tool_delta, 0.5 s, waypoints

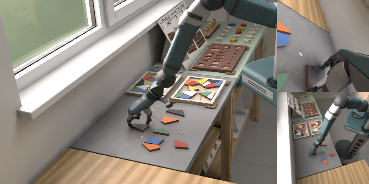R -65 849 1432, -6 97 25, -98 0 -20, 36, tips 15 12 124, 15 82 125, 6 44 74. Base. Camera 866, -4 44 90, 100 8 0

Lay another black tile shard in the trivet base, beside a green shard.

R497496502505537553499t500500500i500500500m500499500 B500500500
